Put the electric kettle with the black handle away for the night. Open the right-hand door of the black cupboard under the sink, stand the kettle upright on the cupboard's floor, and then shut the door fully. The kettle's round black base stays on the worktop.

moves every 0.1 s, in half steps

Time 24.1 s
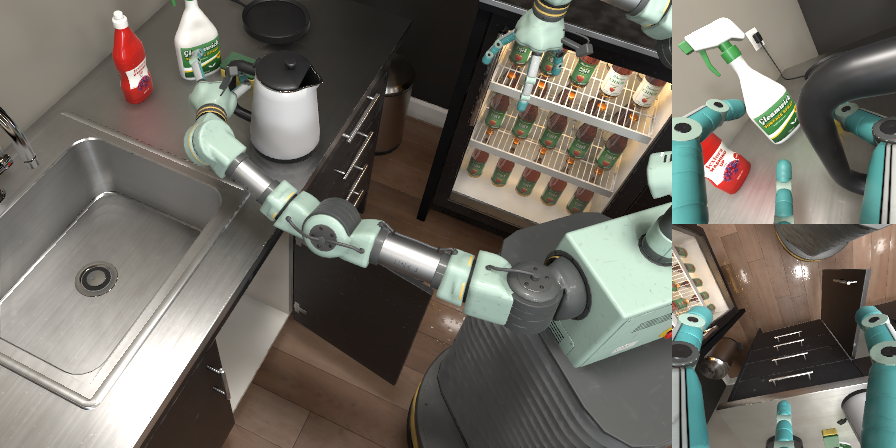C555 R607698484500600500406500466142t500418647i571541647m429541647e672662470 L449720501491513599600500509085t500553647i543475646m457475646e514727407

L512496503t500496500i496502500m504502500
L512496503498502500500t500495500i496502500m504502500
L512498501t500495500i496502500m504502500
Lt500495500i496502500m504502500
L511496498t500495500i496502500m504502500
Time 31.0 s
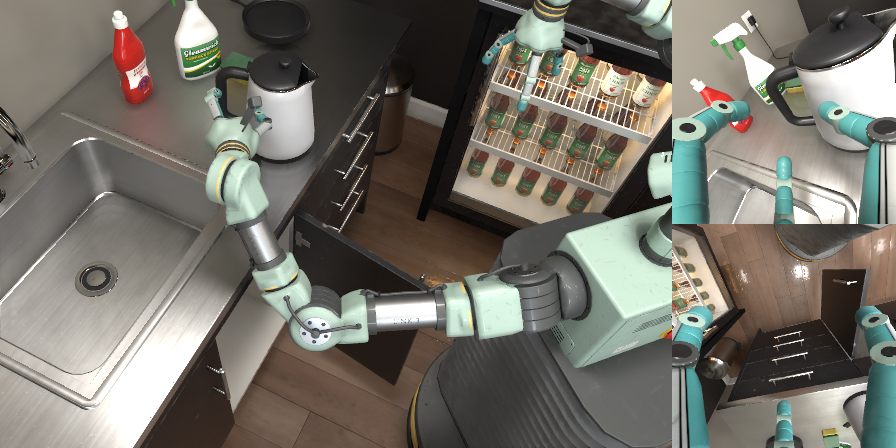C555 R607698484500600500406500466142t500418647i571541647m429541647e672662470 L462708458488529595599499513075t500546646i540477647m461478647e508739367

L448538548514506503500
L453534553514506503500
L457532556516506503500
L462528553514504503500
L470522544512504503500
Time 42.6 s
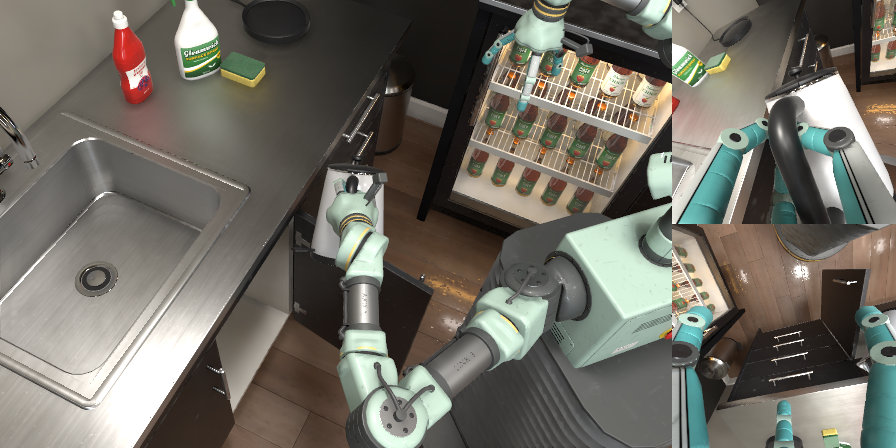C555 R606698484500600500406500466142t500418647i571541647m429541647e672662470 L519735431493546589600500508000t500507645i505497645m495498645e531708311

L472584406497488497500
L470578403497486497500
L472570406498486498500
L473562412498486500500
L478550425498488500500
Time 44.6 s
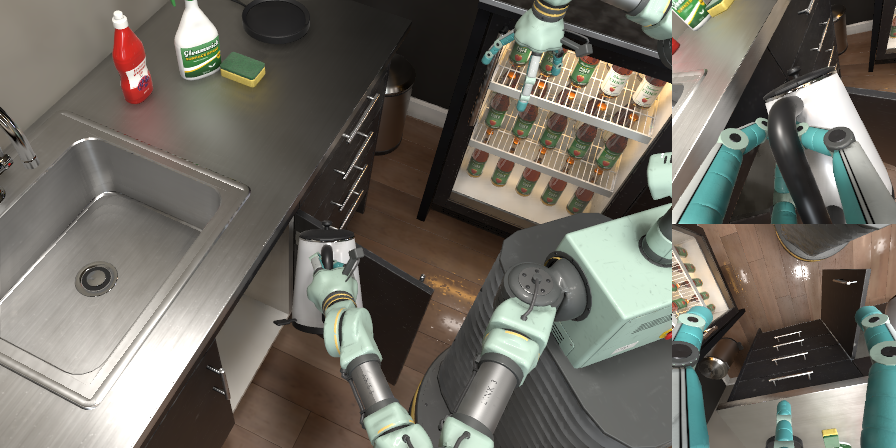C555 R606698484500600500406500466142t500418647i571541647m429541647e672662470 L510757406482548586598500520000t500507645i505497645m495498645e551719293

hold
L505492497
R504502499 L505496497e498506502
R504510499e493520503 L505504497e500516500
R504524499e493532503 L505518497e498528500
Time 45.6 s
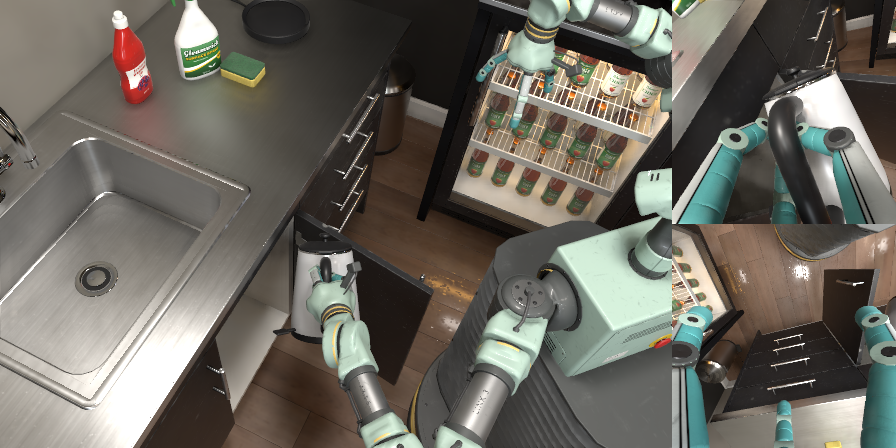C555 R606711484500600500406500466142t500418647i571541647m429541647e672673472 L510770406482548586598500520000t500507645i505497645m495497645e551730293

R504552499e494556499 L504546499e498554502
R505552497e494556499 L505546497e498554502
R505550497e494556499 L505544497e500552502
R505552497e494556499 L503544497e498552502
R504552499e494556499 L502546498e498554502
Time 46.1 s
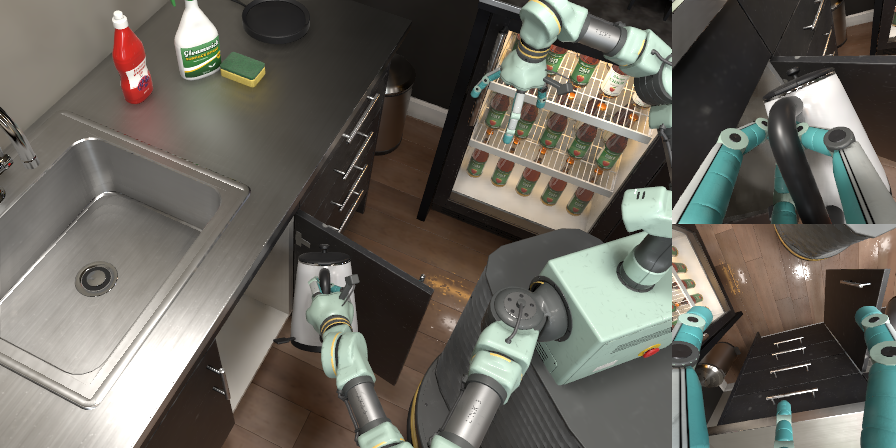C555 R606722484500600500406500466142t500418647i571541647m429541647e672685472 L510781406482548586598500520000t500507645i505497645m495497645e551741293

R504552499e495556497 L502544498e498554502
R504552499e495556497 L504544499e498556502
R504550499e495556497 L504544499e500554500
R505552497e494556499 L505548497e500554500
R505550497e494556499 L505546497e500554500
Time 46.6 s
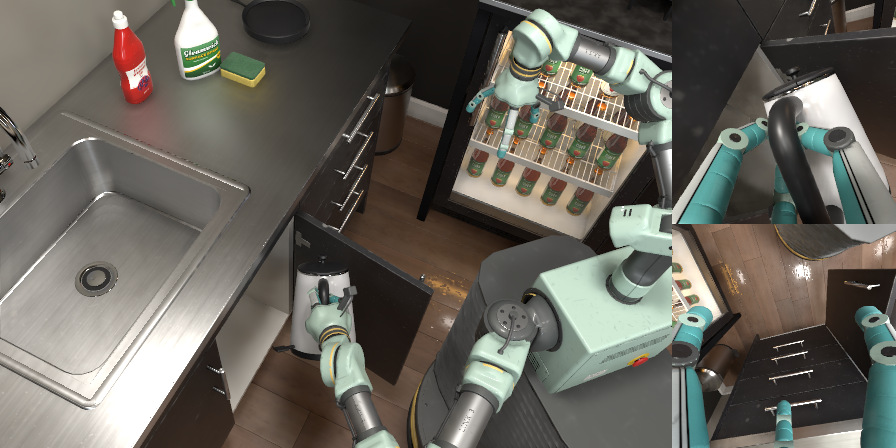C555 R606734484500600500406500466142t500418647i571541647m429541647e672696472 L510792406482548586598500520000t500507645i505497645m495497645e551753293

R503552497e494556499 L505546497e498554500
R504550499e494554499 L502544498e498552502
R502550498e494552499 L502542498e498552502
R504546499e495550497 L502538498e498548502
R504536499e492546490 L504528499e500546500
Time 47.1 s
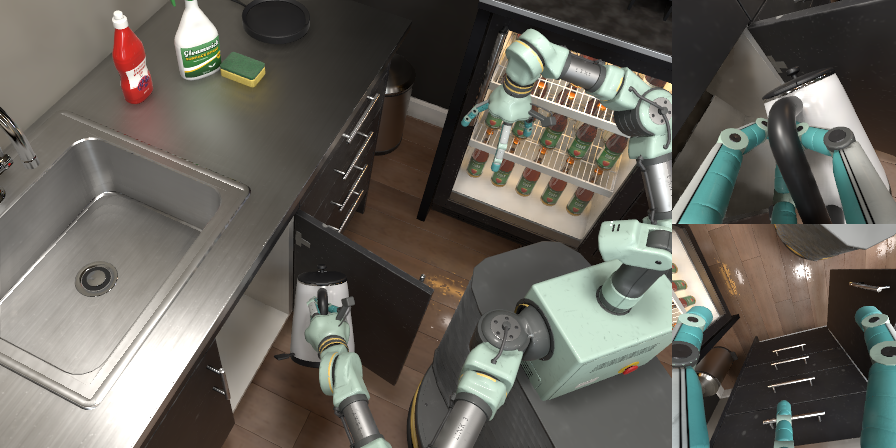C555 R606744484500600500406500466142t500418647i571541647m429541647e672707472 L510803406482548586598500520000t500507645i505497645m495497645e551764293

R504524499e490534490 L504516499e498534502
Re492518490 Le498520502
L503496497
L503494497
hold
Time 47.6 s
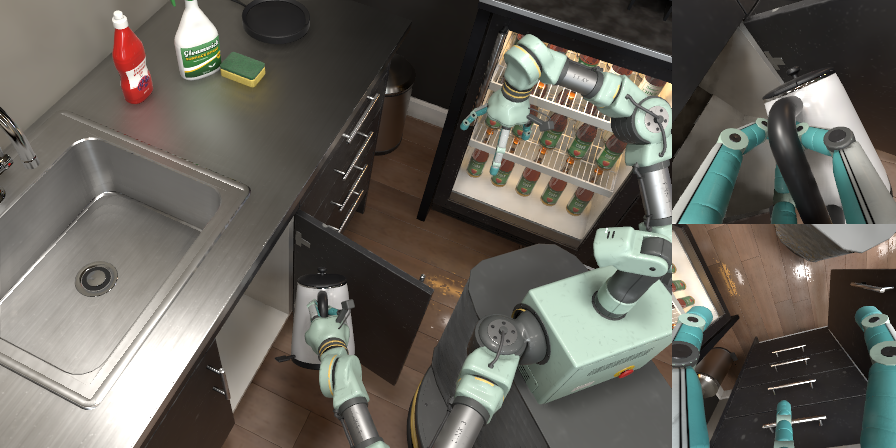C555 R606747484500600500406500466142t500418647i571541647m429541647e672711470 L510805406482548586598500520000t500507645i505497645m495498645e551768293

hold
hold
L490506500502496500500
L474522498502494498500
L457542499504492499500
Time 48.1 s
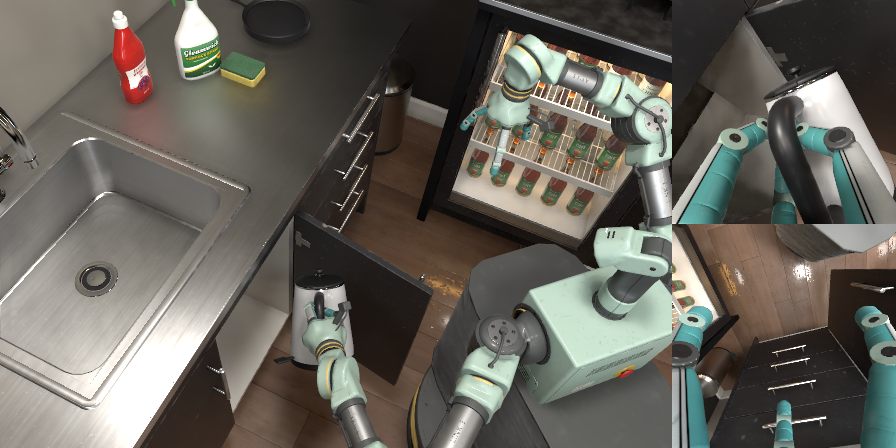C555 R607747484500600500406500466142t500418647i571541647m429541647e672711470 L507808406481547586598499522000t500507645i505497645m495498645e551769293

L445554500506490499500
L438560501508490500500
L436564500508488500500
L442566501506486499500e477558519
L449566501504482501500e472538526
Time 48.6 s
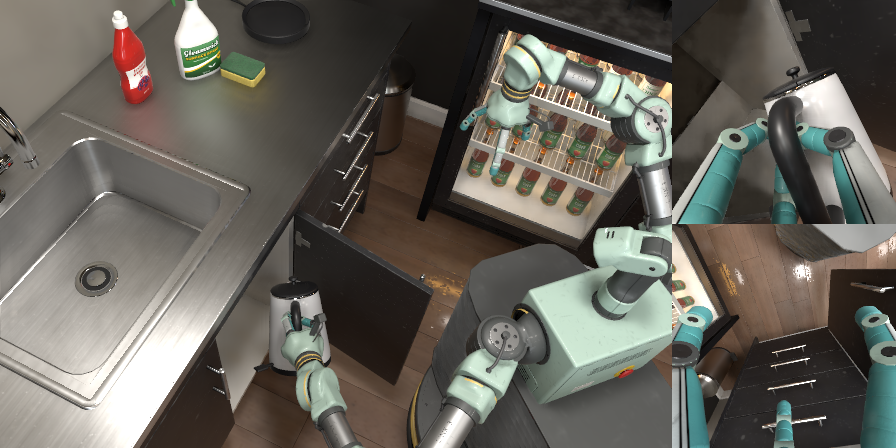C555 R606747484500600500406500466142t500418647i571541647m429541647e672711470 L494822407474543587595498530000t500507645i505497645m495497645e546780296

L459558501504482501500e468504524
L471544502504484501500e454456531
L481536502502488500500e439418546
L483532502502488500500e437414553
Re494502499 L478544507502484500500e430442566
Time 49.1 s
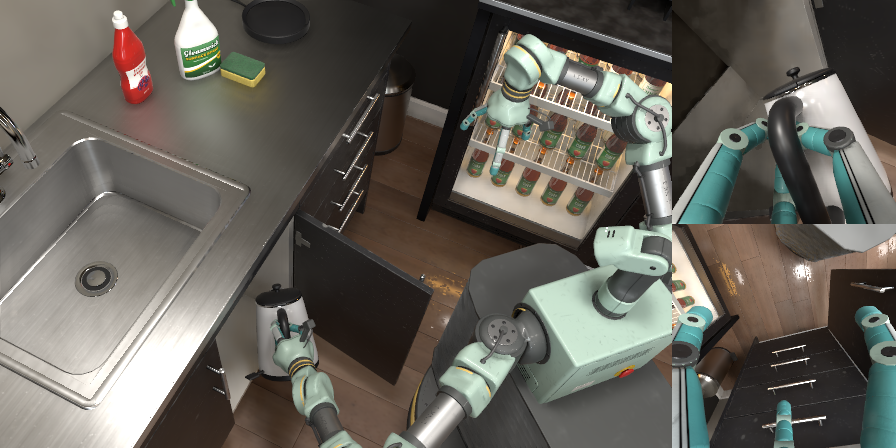C555 R606747484500600500406500466142t500418647i571541647m429541647e672710471 L487833407465541584592499539000t500507645i505497645m495497645e537772303

L468558513502478500500e430476573
L456576523500474500500
L447588533498472500500
L437590545496472499500
L428586558494472499500
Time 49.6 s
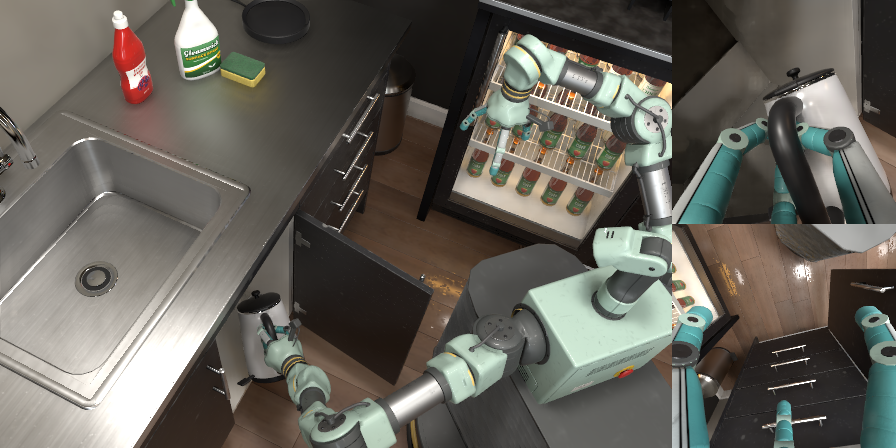C555 R606747484500600500406500466142t500418647i571541647m429541647e672711470 L477852414451543576584499554000t500507645i505497645m495497645e521772322

L418576566494474499500
L412568571497478497500
L406556571498480500500
L399546574500484500500e470554626
L396538573503484503500
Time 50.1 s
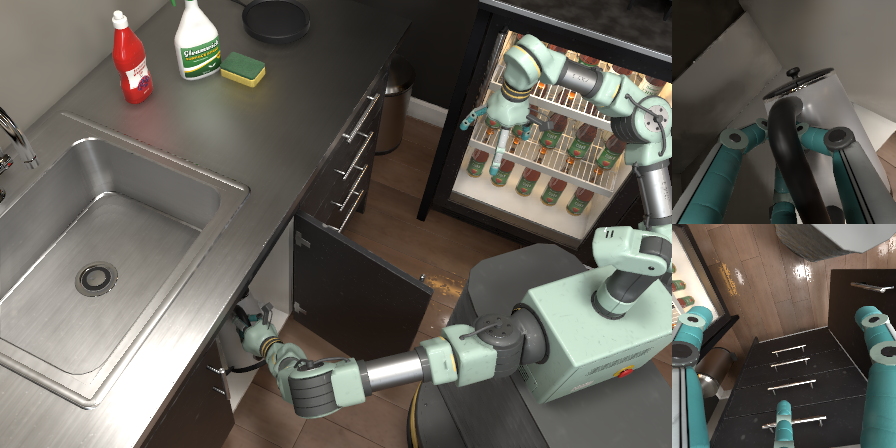C555 R606747484500600500406500466142t500418647i571541647m429541647e672711470 L457867429442545568576501565000t500507645i505497645m495497645e509781350

L396534573505486503500
R505498497 L401532566509488506500
L409526560510490508500
L426524545510492508500
L444524531508494508500
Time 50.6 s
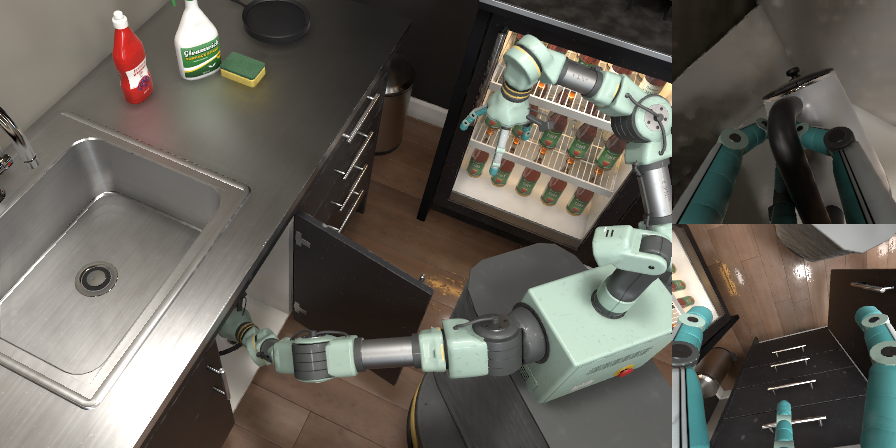C555 R606747484500600500406500466142t500418647i571541647m429541647e672710471 L439877442436539566572500570000t500507645i505497645m495497645e509796372

L467528511507496506500
L485528495
L501528476
L515530462502500500500
L527538451
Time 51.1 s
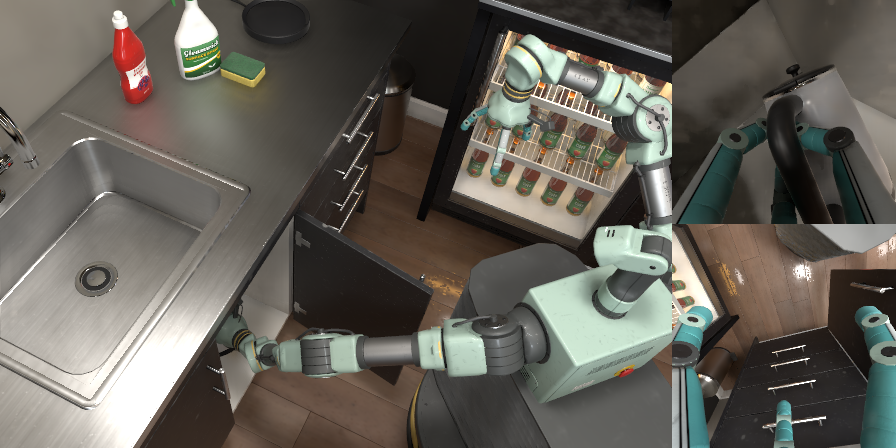C555 R607747484500600500406500466142t500418647i571541647m429541647e672710470 L437884439434536566571500571000t500507645i505498645m495498645e513806378

L535548444498504498500e508528490
L535552442498504498500e511526488
L535550442497504497500
L534550448495502495500
L530544456495500495500
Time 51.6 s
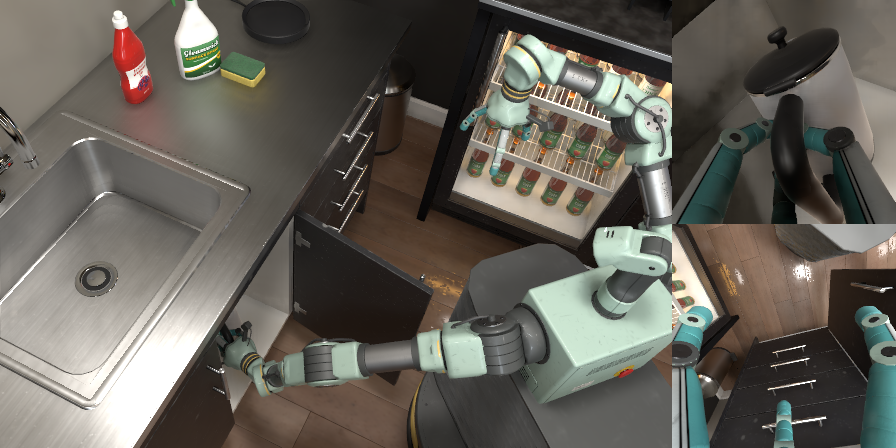C555 R606747484500600500406500466142t500418647i571541647m429541647e672711470 L444896428436539567572500569000t500507645i505498645m495497645e515812375

L528536459495498495500
L527536463493496494500
L524536466
L520530474495498495500
L517522479
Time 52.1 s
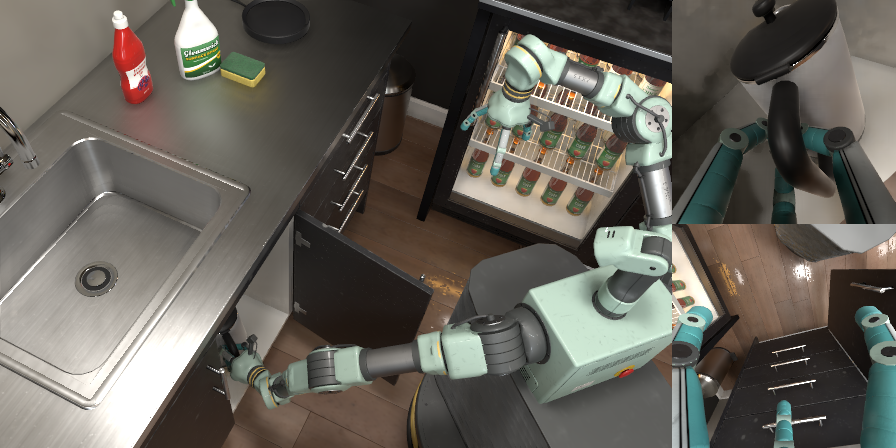C555 R607747484500600500406500466142t500418647i571541647m429541647e672711470 L448903421437543564571500570000t500507645i505498645m495497645e517815373

L510512490497500497500
Lt500502502i501499502m500500502
Lt500499502i498500502m501501502
Lt500498501i498501501m502501501
Lt500497498i495503497m506503497
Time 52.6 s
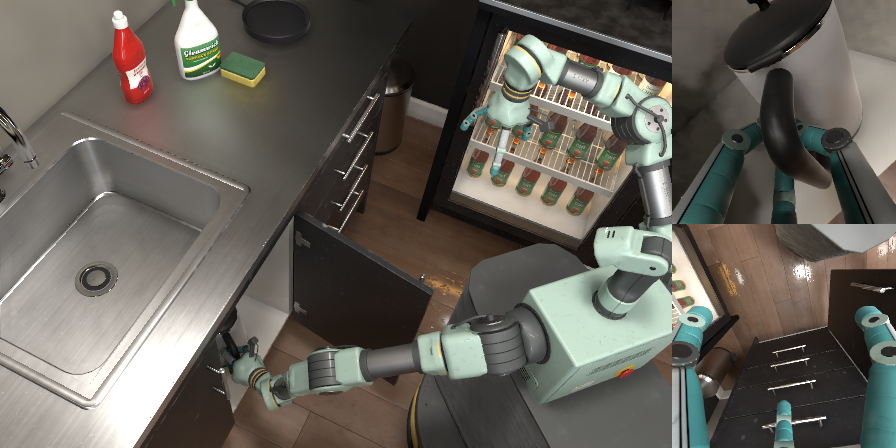C555 R607747484500600500406500466142t500418647i571541647m429541647e672711470 L449905420437544564571500570000t500508648i507496648m493496648e517816373

Lt500486492i482510488m519510487
L502496498t500478486i472516478m528516477
L500496500t500475484i469517473m531518472
hold
Lt500476484
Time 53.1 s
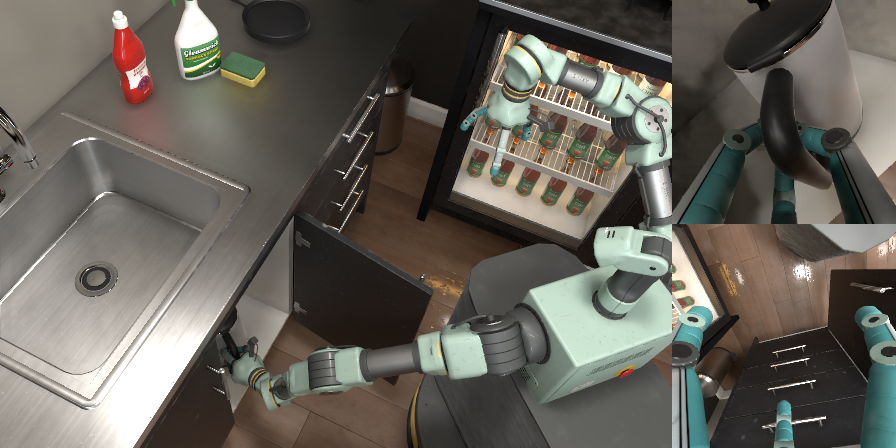C555 R607747484500600500406500466142t500418647i571541647m429541647e672711470 L449905421437544564571500570000t500506646i505498647m495497647e517816373

hold
hold
Lt500479486i472516476m528516475
L502496498t500495494i488506489m512507489
Lt500512499i513492498m487492498
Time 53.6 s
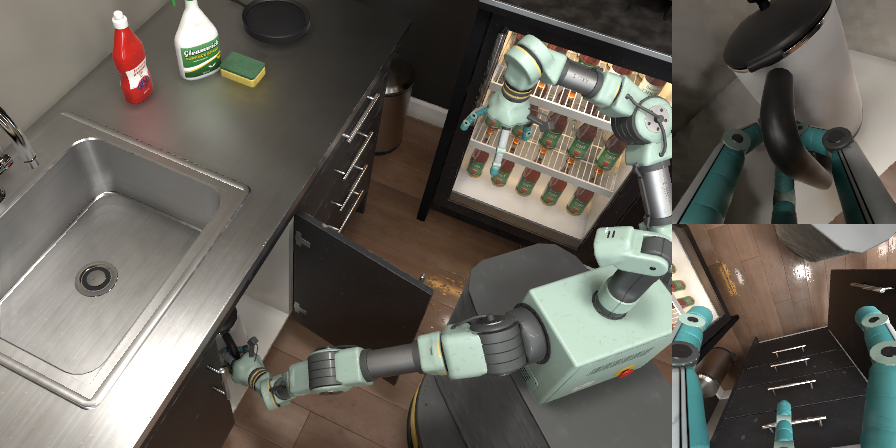C555 R607747484500600500406500466142t500418647i571541647m429541647e672711470 L449905420437544564571500570000t500508645i506498646m494498646e518816373

Lt500524501i522486500m475485500
Lt500521502i523486502
Lt500518501i518490502m483490502
Lt500509500
Lm497498500
